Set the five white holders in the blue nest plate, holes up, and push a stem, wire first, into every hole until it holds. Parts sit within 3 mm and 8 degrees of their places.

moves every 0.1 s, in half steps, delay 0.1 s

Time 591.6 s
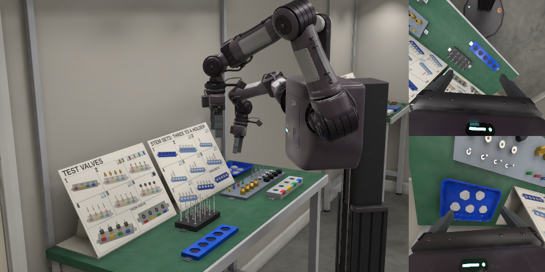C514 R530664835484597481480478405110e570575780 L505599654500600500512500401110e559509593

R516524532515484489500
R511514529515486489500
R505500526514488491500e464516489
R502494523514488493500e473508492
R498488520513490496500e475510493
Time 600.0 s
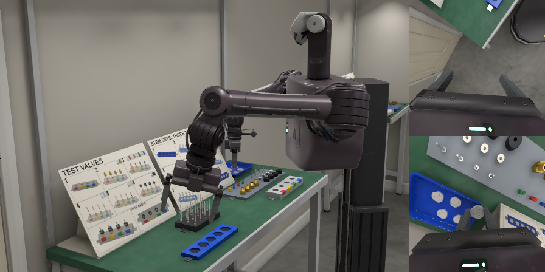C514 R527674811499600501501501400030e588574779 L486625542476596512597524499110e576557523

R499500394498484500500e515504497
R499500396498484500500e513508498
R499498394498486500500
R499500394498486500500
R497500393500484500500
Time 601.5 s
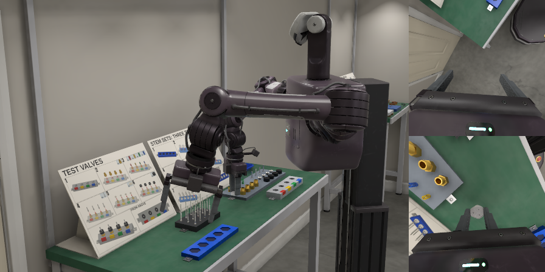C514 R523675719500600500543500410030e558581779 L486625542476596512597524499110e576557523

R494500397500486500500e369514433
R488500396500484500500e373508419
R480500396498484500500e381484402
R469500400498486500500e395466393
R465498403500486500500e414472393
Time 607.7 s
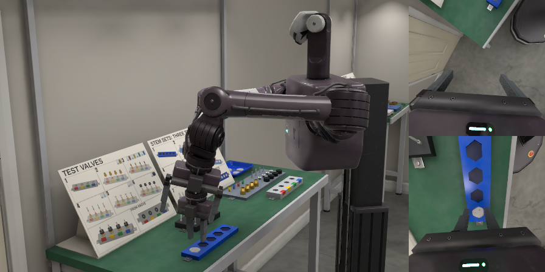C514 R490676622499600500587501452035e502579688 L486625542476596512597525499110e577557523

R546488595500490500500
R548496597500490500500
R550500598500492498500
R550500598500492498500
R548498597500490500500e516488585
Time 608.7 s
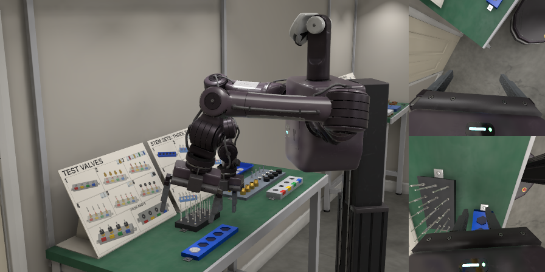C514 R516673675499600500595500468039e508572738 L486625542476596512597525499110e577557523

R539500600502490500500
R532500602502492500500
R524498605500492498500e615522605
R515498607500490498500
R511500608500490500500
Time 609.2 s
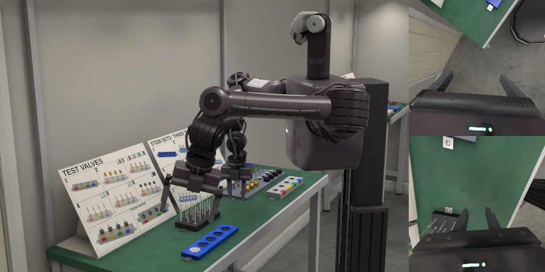C514 R524673703500600500597500476039e532574767 L486625542476596512597524499110e577557523

R509500608502492500500
R509500606502492500500
R509498606500490500500e633516517
R511498608500490500500e612498500
R511500608502492500500e589484495
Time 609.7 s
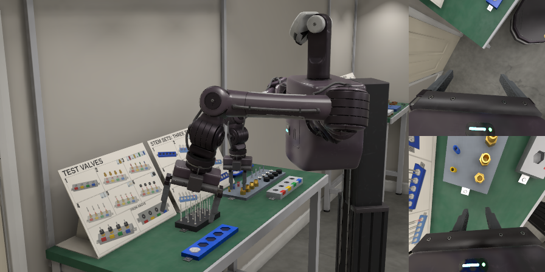C514 R526673730500600499599500484039e575581781 L486625542476596512597525499110e576557523

R507498607502492500500e567478493
R507498607502490500500e551474490
R507498606502490500500e538476491
R509498606502490500500e530484492
R509498606500490500500e522492494
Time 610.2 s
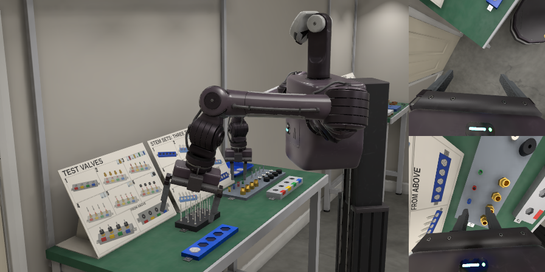C514 R529673763500600500600500494039e594575778 L486625542476596512597524499110e576556523

R509500606500492500500e513496496
R509500606502492502500e507496497
R509498606502490500500e496498501
R509496606502490500500e487498504
R507498606502492500500e480496506
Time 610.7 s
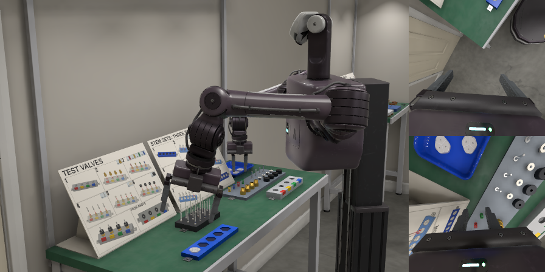C514 R531673793500600500600500503039e597574777 L486625542476596512597525499110e576557523

R510498604500492500500e470502508
R510498604500490500500
R509498606502490500500
R507498606502492500500
R509500598502494500500
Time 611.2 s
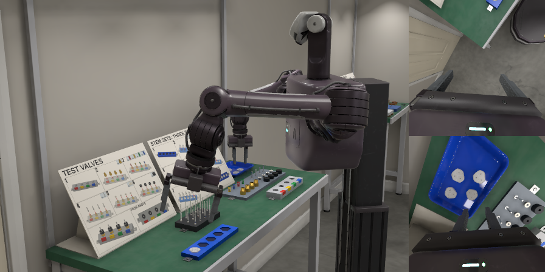C514 R533673823500600500599500512039e588574779 L486625542476596512597525499110e576557523

R508506583
R507514558
R504520529
R504518511
hold
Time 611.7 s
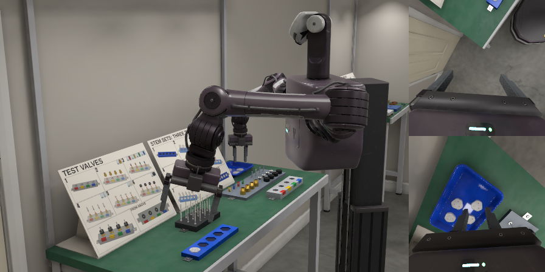C514 R534677839500600500599500514039e572577781 L486625542476596511597524499110e576557523

hold
hold
hold
hold
hold
R501498494
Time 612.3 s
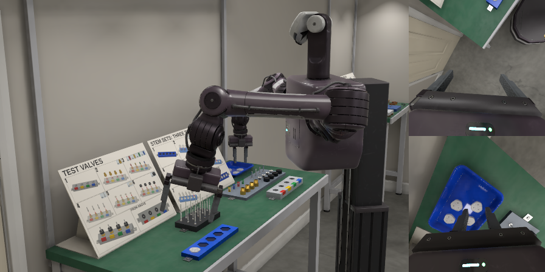C514 R534677840500600501599500514039e571577781 L486625542476596511597524499110e576557523

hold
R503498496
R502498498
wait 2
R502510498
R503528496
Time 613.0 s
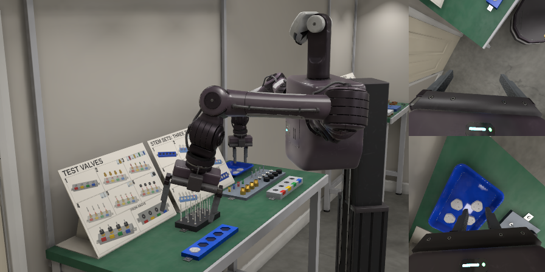C514 R534677839500600501599500514039e572577781 L486625542476596512597524499110e576557523

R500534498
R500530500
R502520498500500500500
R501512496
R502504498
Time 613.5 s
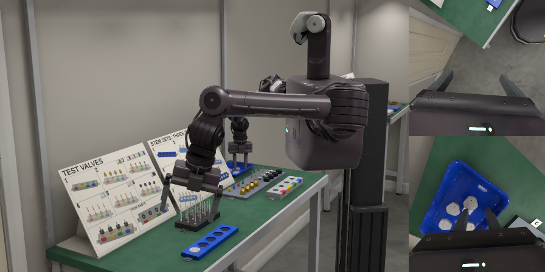C514 R534685839500600500599500514039e568579780 L486625542476596511597524499110e576557523

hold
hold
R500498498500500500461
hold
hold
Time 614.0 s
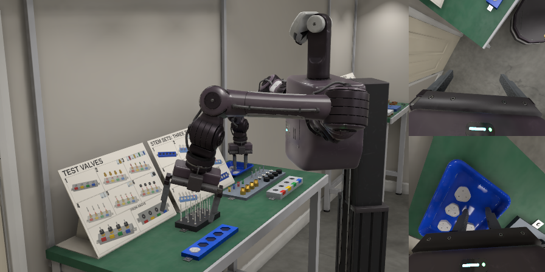C514 R534686839500600500599500514039e567579780 L486625542476596512597525499110e576557523

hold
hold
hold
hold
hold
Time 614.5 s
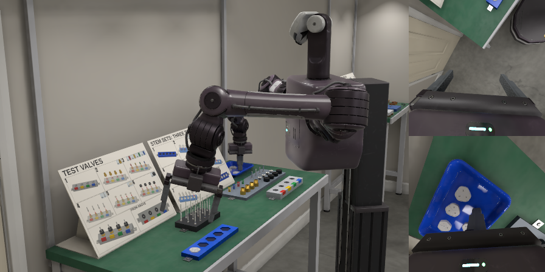C514 R534686839500600500599500514000e567579780 L486625542476596511597524499110e576557523

R502488498500500500539
R502478498
R504474499
R502474498
R500476498
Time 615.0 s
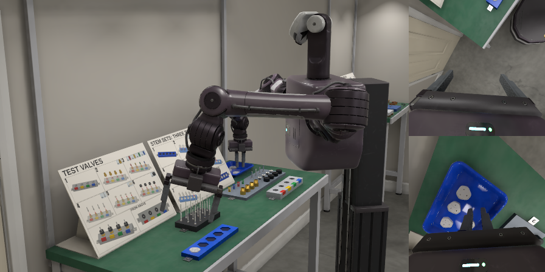C514 R534682839500600500599500514025e569578780 L486625542476596511597524499110e576557523

R502478498
R503486496
R503494496
hold
hold
R497498505500514500500
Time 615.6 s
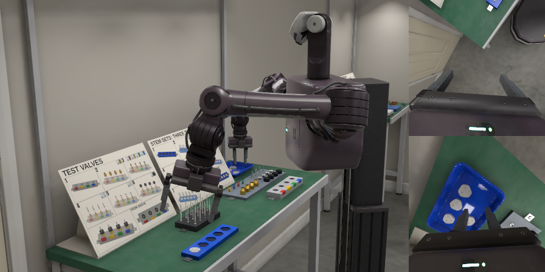C514 R534679839500600500599500514039e571577781 L486625542476596512597524499110e576557523

R491498513500528500500
R489498514500532500500
R489498514500532502500
R489498512500534502500
R491498513500534500500
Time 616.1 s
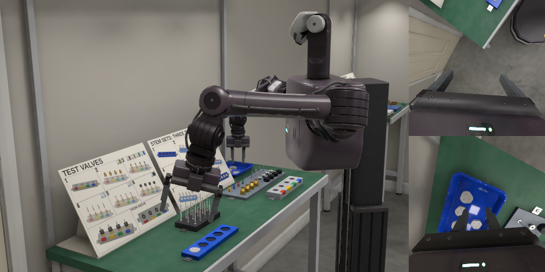C514 R532679842500600500600500491039e565580780 L486625542476596511597524499110e576557523

R491498513500532500500
R489498512500532500500
R489498514502532500500e461522490
R491498514502532500500e464524487
R491496514500532500500e461532482
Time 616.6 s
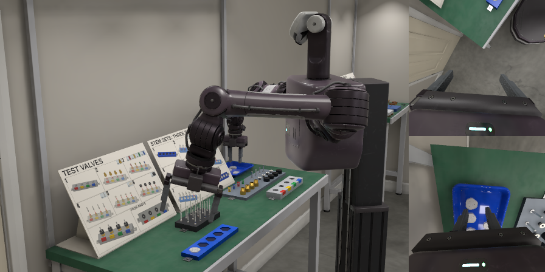C514 R528679846500600500591500459039e554586777 L486625542476596511597524499110e576557523

R492498511500530500500e465534483
R495498505500518500500e482522488
hold
hold
hold
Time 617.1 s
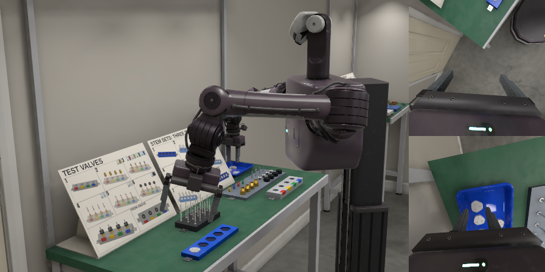C514 R526679849500600500581500441039e548592774 L486625542476596512597524499110e576557523

R502510498
R502524498
R504530499
R504526501
R502516498
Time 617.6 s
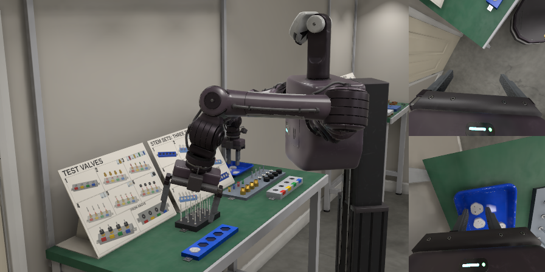C514 R526682849500600500581500441039e549594774 L486625542476596512597524499110e576557523

R502508498
R502502498
hold
hold
R502498498502500500461
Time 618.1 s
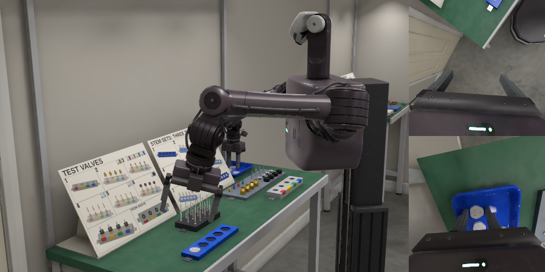C514 R527686849500600500581500442039e549595774 L486625542476596512597524499110e576557523

hold
hold
hold
hold
hold
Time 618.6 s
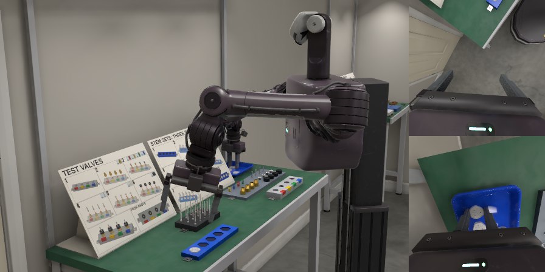C514 R527686849500600500581501441031e549595774 L486625542476596512597524499110e576557523

hold
hold
R502478498
R503458495
R509450475500496500500
R516450452498490500500
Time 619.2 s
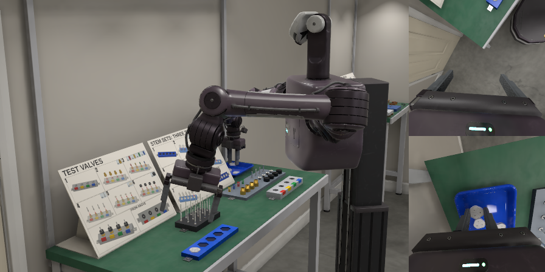C514 R527681849499600501581501442030e549592775 L486625542476596511597524499110e576557523

R519462438498486500500
R519480435498488500500
R517488436498492500500
R517494426500490500500
R523498407500488500500
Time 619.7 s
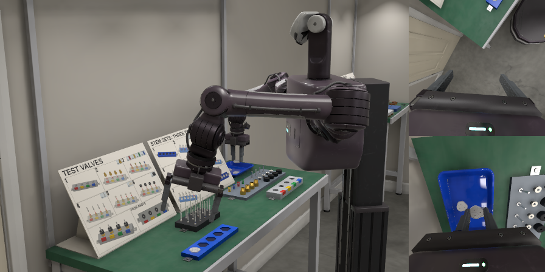C514 R531674832500600500587500451030e574576781 L486625542476596512597525499110e576557523

R527496395500488502500e590486488
R530496394498486502500e578492485
R530498394498486500500e562492484
R528502393498486500500e550490484
R528502393498486500500e551492482
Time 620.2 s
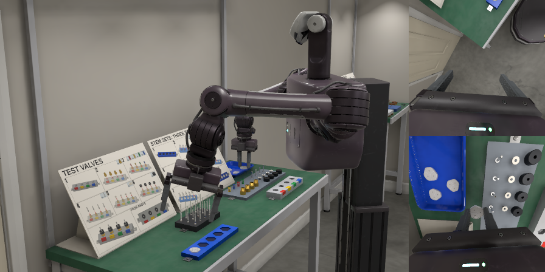C514 R538674804500600501593501462030e597572777 L486625542476596512597525499110e576557523

R527498395498486500500e542492482
R529498396500486500500e536492483
R530500394500486500500e532492484
R519500394498486500500e518494491
R505500395498486500500e498502502
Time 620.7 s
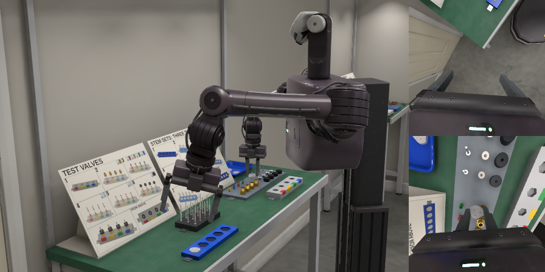C514 R545674774500600501597501475030e610569772 L486625542476596512597525499110e576557523

R488500396498486500500e475510513
R474500397500486500500
R467500400500486500500
R465500401498486500500
R463500401498488500500
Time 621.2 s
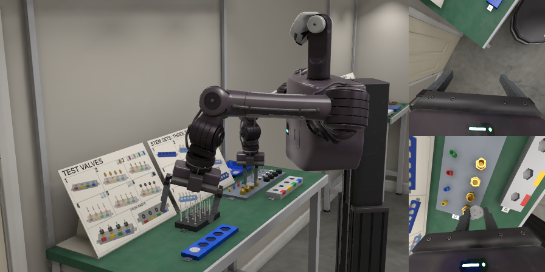C514 R539674745500600501599500489030e600572776 L486625542476596512597524499110e576557523

R463498401500488500500
R465498399500486500500
R465500399500486500500
R463500401500486500500
R463498401500486500500e348522455
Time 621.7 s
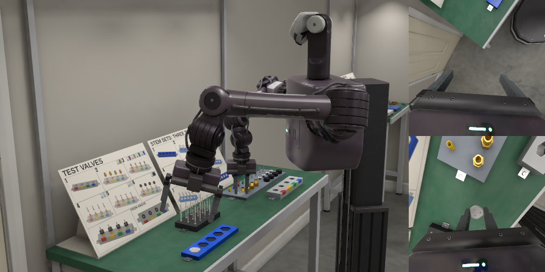C514 R529674720500600501600500500030e563580780 L486625542476596512597524499110e576557523

R463498399500486500500
R463498399500486502500e366508418
R468500398498486500500e378486408
R465498399498486500500e390464398
R463498401500486500500e406468391
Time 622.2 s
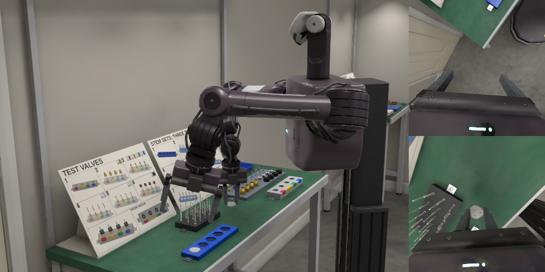C514 R517674689500600500599500515030e524582760 L486625542476596512597524499110e576557523

R465498403500486500500e429488396
R465498401498486502500e443488397
R465500401498486502500e454482393
R465500403500486500500e464486395
R465498403500486500500
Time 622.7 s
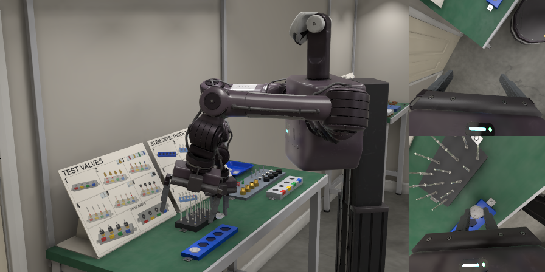C514 R506674661500600501596500528030e504576730 L486625542476596512597524499110e577557523

R463498401498486502500
R465500403498486502500
R467504410500486500500
R471514421500486500500
R479524443498486502500
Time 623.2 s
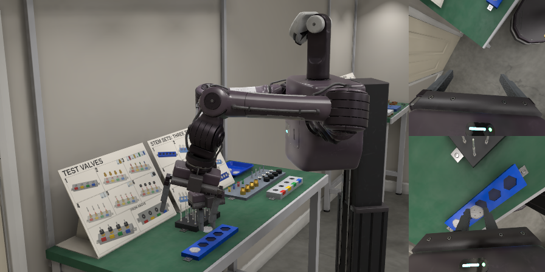C514 R496675633500600501591499541030e500577703 L486625542476596512597525499110e577557523

R488532469498486502500
R496530489500490502500
R500520500
R502510502
hold
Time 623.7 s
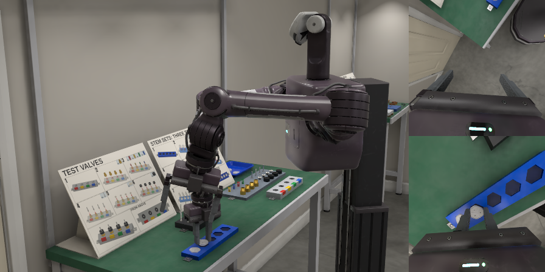C514 R493682627500600501587500549030e501581693 L486625542476596512597525499110e577557523

hold
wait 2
R501498504
R501498506
R501498506
hold
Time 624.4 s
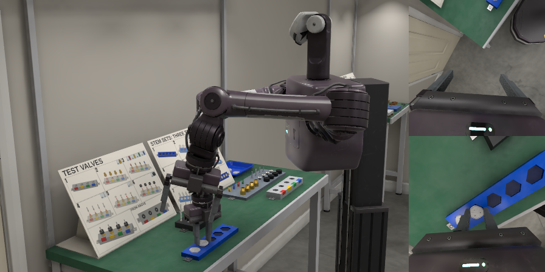C514 R493683627499600501587500549030e501582693 L486625542476596512597525499110e577557523

hold
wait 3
R502500502e501496494
R502502500
R502502500
R504502501
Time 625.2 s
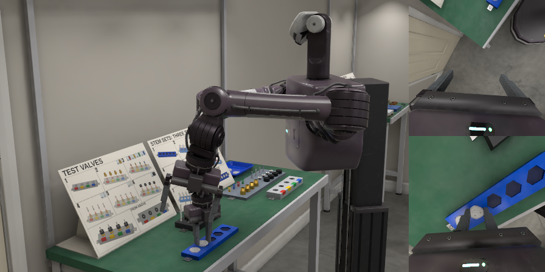C514 R493683627499600501587500549030e501581693 L486625542476596512597525499110e577557523

R504504503
R502504502
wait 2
R502500502500500500510
R502500502500500500506
hold
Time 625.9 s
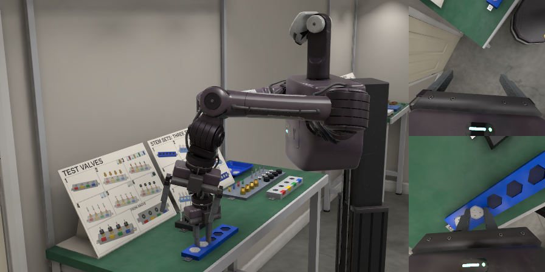C514 R493684627500600501587500549030e501582693 L486625542476596512597525499110e577557523

hold
hold
hold
R502496502
R502486502
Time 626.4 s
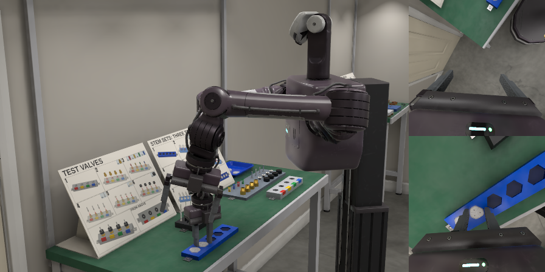C514 R494684627500600501587500549036e501582693 L486625542476596512597525499110e577557523

R503472505498502500503
R510456520498506500500
R518448540498510500500
R532458566500512500500
R539474588500512500500e500482580
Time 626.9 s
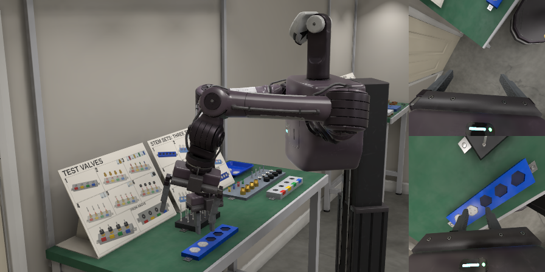C514 R495675631500600500589500545039e500577700 L486625542476596512597525499110e577557523

R544488597500512498500
R543496599500512498500
R546500597500512500500
R544500597500512500500
R541500598500512498500e532492592
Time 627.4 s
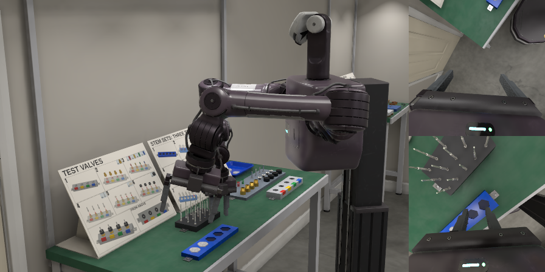C514 R507672657500600499594501534039e503575725 L486625542476596512597525499110e577557523

R539500600500512498500
R539498602502512500500
R534500603502512500500
R530500602500512500500
R528500604500512500500
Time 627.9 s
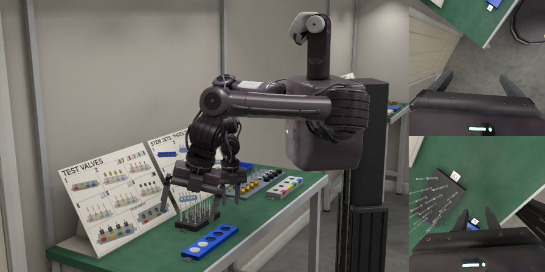C514 R518672687500600500598500521039e517575753 L486625542476596512597525499110e577557523

R526500605500512500500
R524498605500512498500
R522498604502514500500
R520500602502514500500
R520502602500512500500
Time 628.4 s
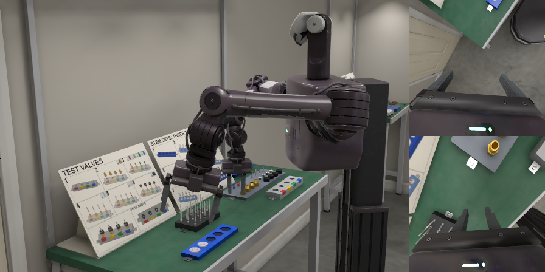C514 R525672716500600500600500509039e552578777 L486625542476596512597525499110e576557523

R518500604500512500500e630506512
R517500606500512500500e612488500
R519500606502512500500e589474492
R517498606502512500500
R518498604502512500500
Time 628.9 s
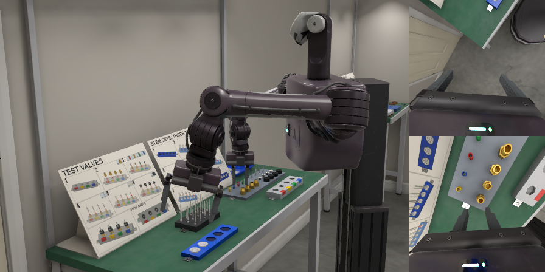C514 R530672745500600500600500498039e588578780 L486625542476596512597524499110e576557523

R518500604500514500500e546474487
R518500604500514500500e535478489
R518498604502512500500
R514498603502512500500
R512498604500512500500
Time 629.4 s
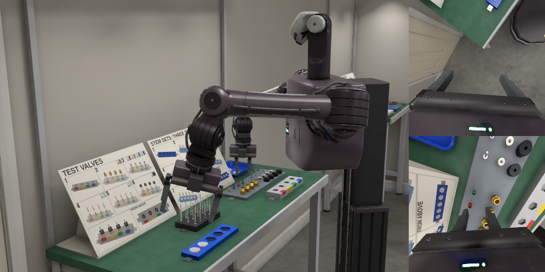C514 R534672772500600500599500486039e601573776 L486625542476596512597524499110e576557523

R505500605500512500500e489502504
R494500603502512500500e476510509
R482498600502512500500
R468498598500512500500
R455498591500512500500
